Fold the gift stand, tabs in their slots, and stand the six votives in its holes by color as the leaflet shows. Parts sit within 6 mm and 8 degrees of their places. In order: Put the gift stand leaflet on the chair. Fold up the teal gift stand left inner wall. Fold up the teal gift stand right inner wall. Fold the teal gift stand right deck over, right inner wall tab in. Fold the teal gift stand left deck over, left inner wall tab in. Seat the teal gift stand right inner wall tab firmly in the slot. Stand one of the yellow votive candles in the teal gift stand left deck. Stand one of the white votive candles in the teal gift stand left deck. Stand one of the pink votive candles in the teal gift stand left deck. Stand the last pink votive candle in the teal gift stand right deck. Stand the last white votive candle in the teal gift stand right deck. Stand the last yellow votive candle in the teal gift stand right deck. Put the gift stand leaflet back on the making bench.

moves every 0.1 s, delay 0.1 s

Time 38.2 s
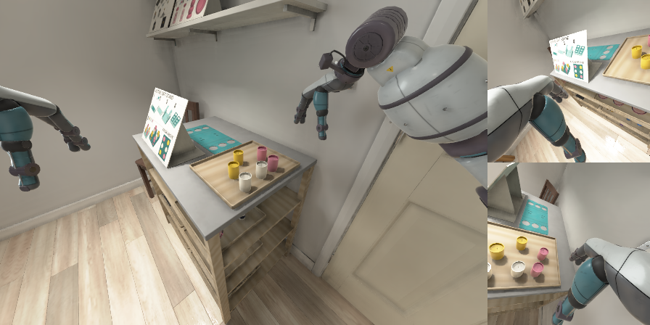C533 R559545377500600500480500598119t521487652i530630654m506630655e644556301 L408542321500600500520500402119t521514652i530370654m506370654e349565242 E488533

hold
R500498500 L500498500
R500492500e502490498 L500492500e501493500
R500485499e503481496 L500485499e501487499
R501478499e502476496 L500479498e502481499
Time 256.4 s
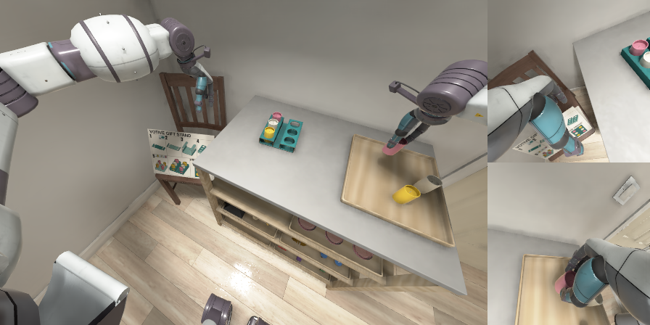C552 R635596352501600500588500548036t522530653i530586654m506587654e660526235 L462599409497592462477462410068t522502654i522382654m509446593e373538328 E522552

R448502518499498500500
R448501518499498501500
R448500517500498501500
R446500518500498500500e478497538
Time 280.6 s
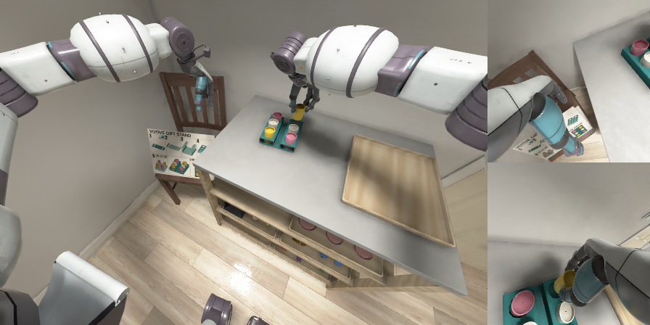C552 R565600406501600498593500537035t522529653i530586655m505584654e604530302 L462599408497592461477462410068t522502654i522382654m509446593e373538328 E522552

hold
hold
R501505499
R500512498
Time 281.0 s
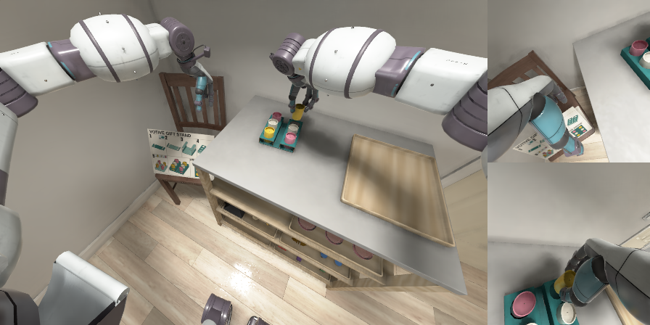C552 R565600406501600499593500537035t522529653i530586655m505584654e604531302 L462598409497592462477462410068t522502654i522382654m509446593e373538328 E522552

R500515498
R500513499
R500513499
R500513499
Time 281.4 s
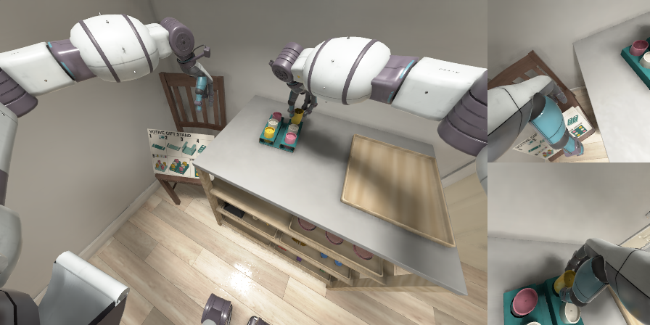C552 R565607405501600499593500537035t522529653i530586655m505584654e604534301 L462598409497592462477462410068t522502654i522382654m509446593e373538328 E522552

R501514500
R501515500
R500516499
R500514499
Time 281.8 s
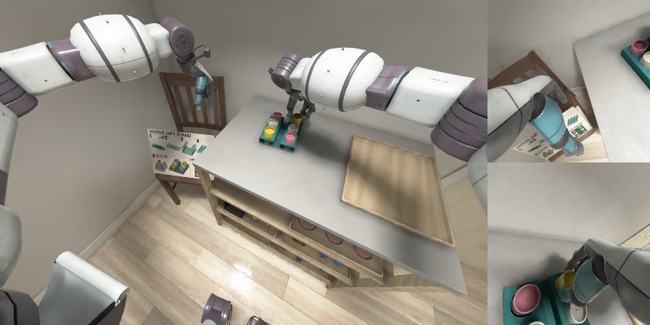C552 R565612405501600499593500537035t522529653i530586655m505584654e604536302 L462598409497592462477462410068t522502654i522382654m509446593e373538328 E522552

R500509499
R500505499
hold
hold
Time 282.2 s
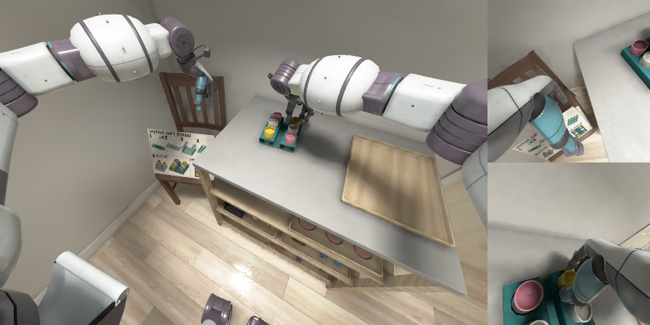C552 R565616405501600499593500537035t522529653i530586655m505584654e604539302 L462598409497592462477462410068t522502654i522382654m509446593e373538328 E522552

hold
Lt500502500i501498500m499500505
Lt500505500i503494500m498496524
Lt500509499i506491500m497471550
Rt499513497m501496498 Lt500509498i507492499m498434552
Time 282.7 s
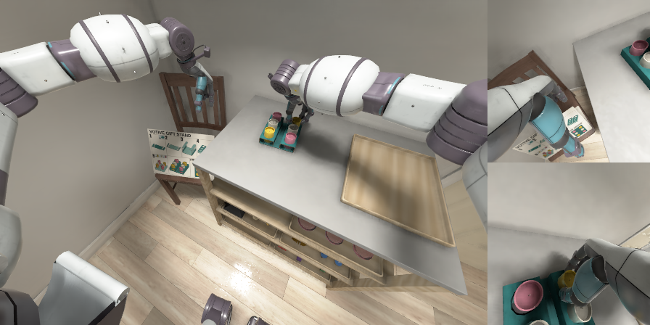C552 R565616405501600499593500537035t522529653i530586655m505584654e604539302 L462598409497592462477462410075t522506653i524377654m507444611e373538328 E522552

Li505495499m499439531
Lm500461508
Lm500481500
hold
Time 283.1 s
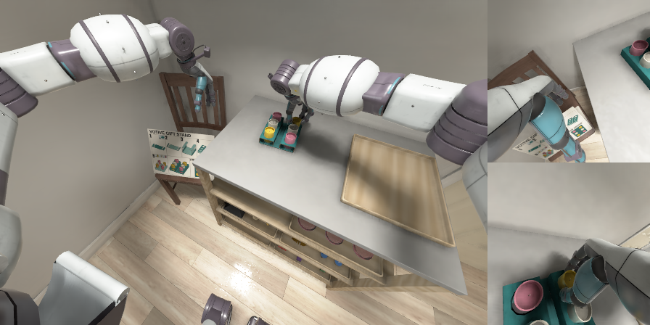C552 R565616405501600499593500537036t521529653i530586655m506585654e604539302 L462598409497592461477462410119t521513652i530370653m506375655e373538328 E522552

hold
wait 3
Rt502514498
Rt501510498i500493498m500497499 L497502502t500492502i500506501m500502500
Rt500503500i500498500m500499500 L487509508499500501500t500488502i500509501m500506500
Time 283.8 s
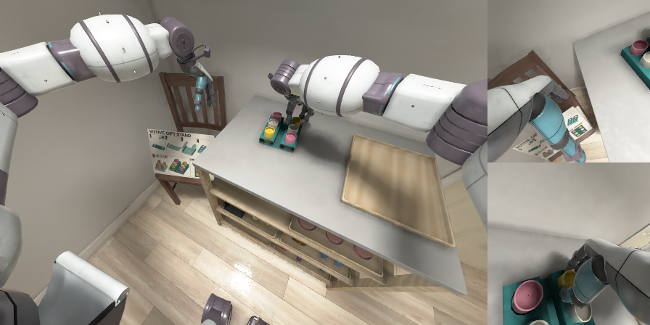C552 R565616405501600499593500537036t521529653i530586655m506585654e604539302 L462599409497592462477462410119t521512652i530372654m506370654e373538328 E522552

R500498500t499500500i500501500m500501500 L477516515498499501500t500486501i500511501m500509500
R500488501 L473521519498498501500t500488500i500510500m500510500
R500475501t500501500i500499500m500499500 L473521520498498502500t500490500i500510500m500510500e503503502
R500460500i500499500m500499500 L474519519498498502500t500490500i500510500m500510500e505502504
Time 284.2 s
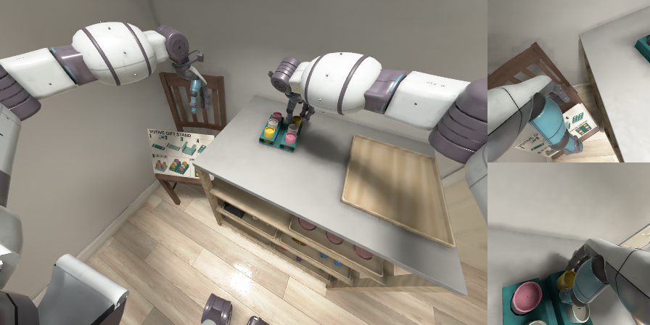C552 R565613405501600499593500537039t521528654i530587655m506586654e604538301 L453606415496591459479459411093t522496653i530385655m506381654e373540328 E522552

R503455496500499501500t500498500i500502500m500502500 L474518518499499502500t500489500i500510500m500510500e504503503
R511464489500495501500t500494499i500507499m500507499 L473519518499499502500t500489500i500510500m500511500
R521478481500491500500t501490499i500510499m500511499 L472518519499498502500t500490500i500510500m500511500
R530492473499487500500t501490500i500510500m500511500 L473521519499498502500t500491500i500511500m500511500
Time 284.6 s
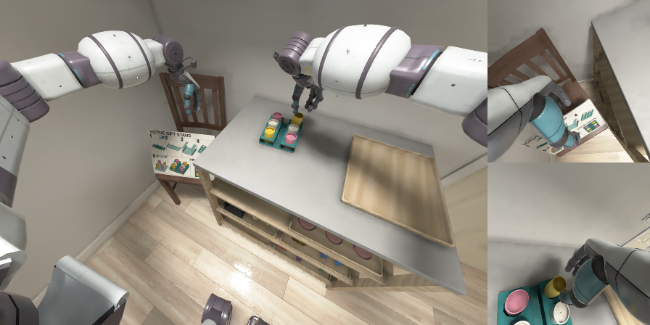C552 R569597402500600500591500542047t521524653i530592654m506591654e610529299 L441614423495589456482455412066t522483653i530399655m506395654e375542330 E522552

R536497468499484500500t500495500m500506501 L473522519498498503500i500505500m500511500
R540499465500484501500t500498500i500502500 L473521518t500499500i500505500m500505500
R541500463500484501500 L473519518499499502500t500498500m500505500
R540501462499483501500 L472522515499498502500i500503500m500501500e510505507
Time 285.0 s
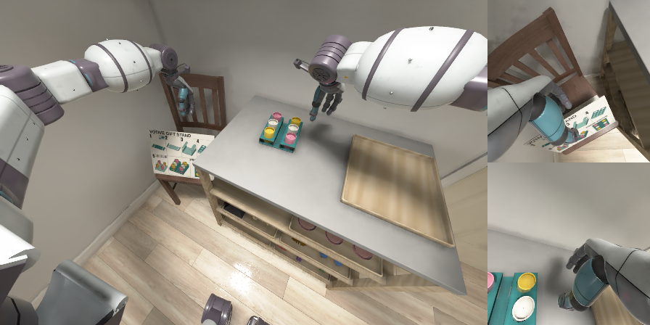C552 R584595388501600500579499561062t521517653i530599655m506599655e630525283 L429623431494588453486452413050t522477653i530407655m506406654e379545332 E522552

R538500462499483501500 L475525513499499502500t501489498i500508499m500504499
R539501463499484501500 L477528512t500499500i500501500m500501500
R540501464499484501500e536499441 L481531510i500498500m500501500
R538501465499483501500e531500442 L483533508t499505501
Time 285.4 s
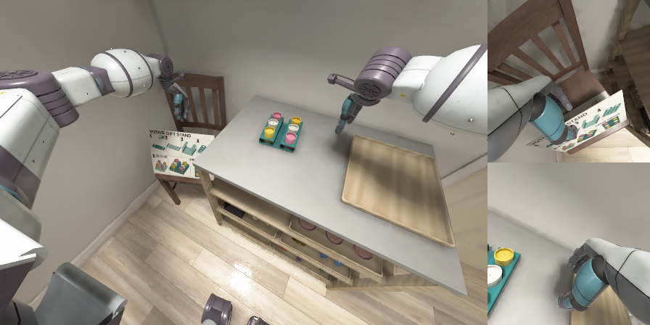C552 R603595370501600500558500581062t521517653i530599654m506599655e652525253 L417636437493587451488450414043t522473653i530411654m506409654e385551336 E522552

R536500465500483501500e526501443 L485532506
R536501465500484501500 L488529505
R537499466500484501500 L491521504
R539501465499483501500 L495512502
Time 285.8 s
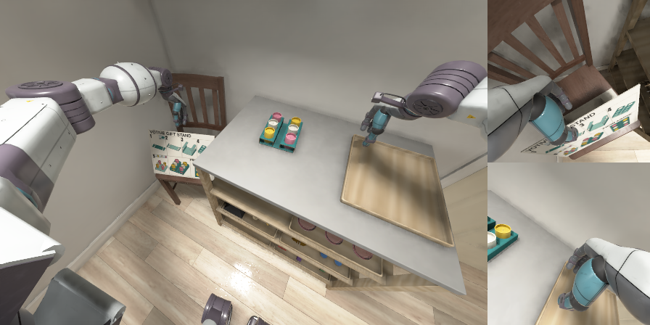C552 R617596357501600500539500592062t521517653i530599654m506599655e661526234 L412648440493587451488450414046t521475653i530409655m506409654e389555337 E522552

R538500466499484501500
R532499472500487501500
R523500480500491501500
R512501490e502497484
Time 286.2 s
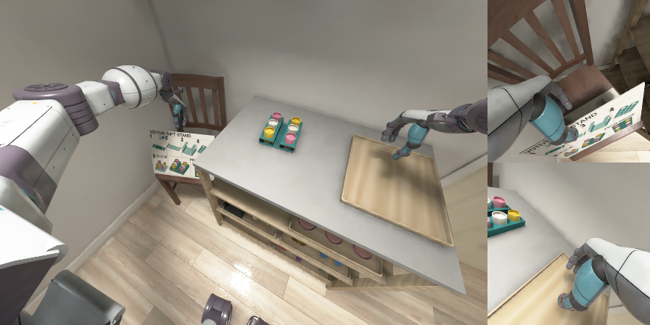C552 R632595343500600500517500599062t521517653i530599654m506599655e666529209 L411649440492587451488451414046t521475654i530409655m506409654e390557338 E522552

R504501498499499500500e500496497
hold
R500500501500500500500
hold
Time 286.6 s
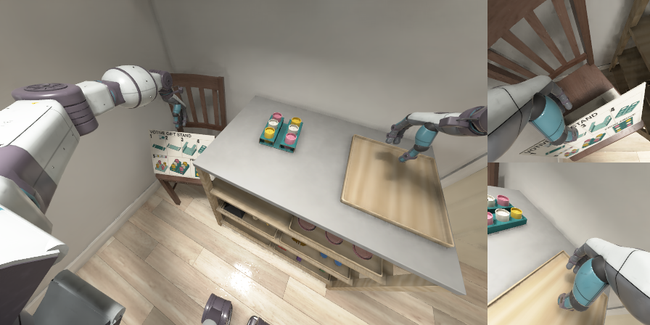C552 R633596342500600500516500599062t521517653i530599654m506599655e667528208 L411650440492587451488451414046t521475654i530409655m506409654e391557337 E522552

hold
L500502499t500498500
L498515495t500497500i500503500m500503500
L497528490499501499500t500494499m500501500
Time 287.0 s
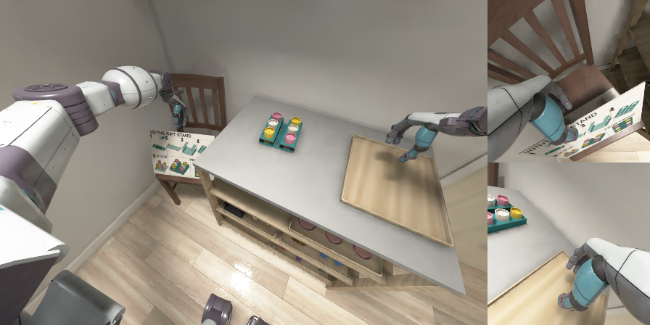C552 R633596342500600500516500599062t521517653i530599654m506599655e666528208 L411652439492587451488451414044t521473654i530410655m506409654e390558337 E522552

L497531486t500498500i500501500
L497526484t500496500i500503500m500503500
L497518487t500497500i500505500m500504500
L498512492t500496500m500504500
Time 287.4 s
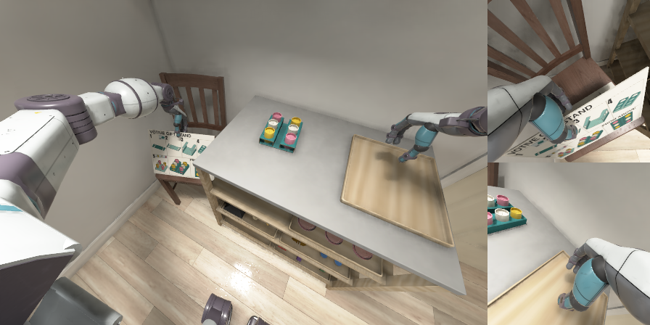C552 R633596342500600500516500599062t521517653i530599654m506599655e667528208 L410663433492587451487450414035t521469653i530414655m506413654e387563334 E522552

Lt500496500i500505500m500504500
Lm500504500
Lm500501500
L500500500t501490497i500506498m500503499
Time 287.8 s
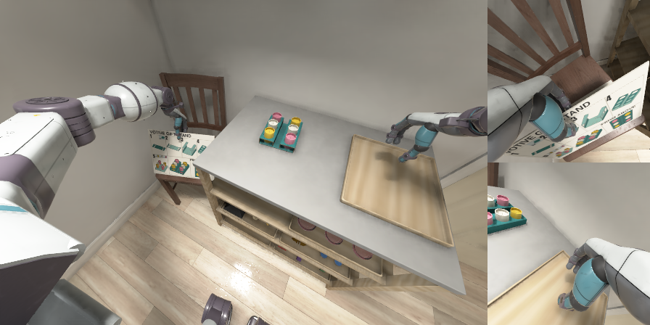C552 R633596342500600500516500599062t521517653i530599654m506599655e667528208 L410665432493587451487450414027t522465653i530419655m506417654e387563334 E522552

Lt500498500i500503500m500502500
Lt499498501i500503501m500504501
Lm500503501
Lt500497500i500505500m500505500
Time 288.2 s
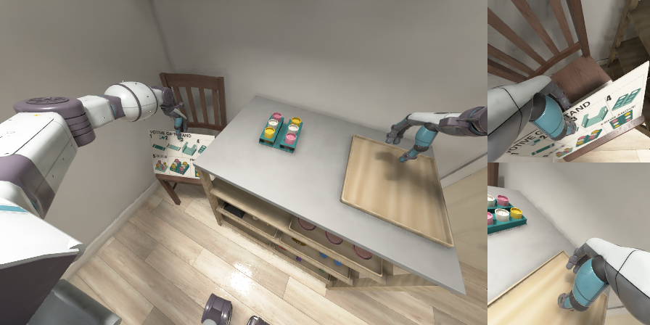C552 R633596342500600500516500599062t521517653i530599654m506599655e667528208 L410665433493587451487450414020t521462653i530422655m506420655e387563334 E522552

Lt500495500i500506500m500506500
Lt500495500i500506500m500505500
Lt500495500i500506500m500505500
Lt500495500i500506500m500505500
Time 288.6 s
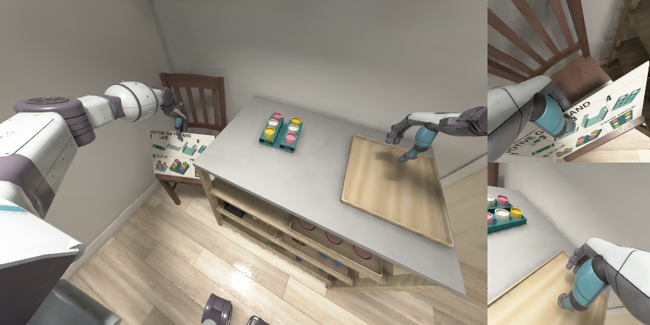C552 R633596342500600500516500599062t521517653i530599654m506599655e667528208 L410665432493587451487450414009t521457654i530429655m506426655e387563334 E522552

Lt500495500i500501500m500505500
Lt500495500i500500499m500506500
Lt500498499i500504498m500501499
Lt501488495i500513496m500504497
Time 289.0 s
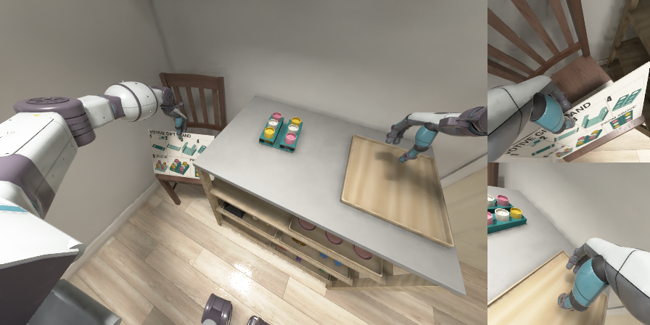C552 R633596342500600500516500599062t521517653i530599654m506599655e667528208 L410665433493587451487450414001t522452654i530431655m506431655e387563334 E522552

Lt502477491i499519494m500507496
L500500500t503472488i499521492m500509496
hold
Lt504471488i499520491
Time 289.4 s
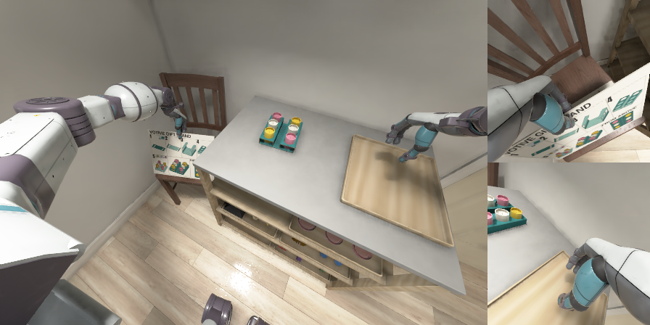C552 R633596342500600500516500599062t521517653i530599654m506599655e667528208 L410665432493587451487450414000t522451653i531435655m506433654e387563334 E522552

hold
hold
hold
hold
L501498500
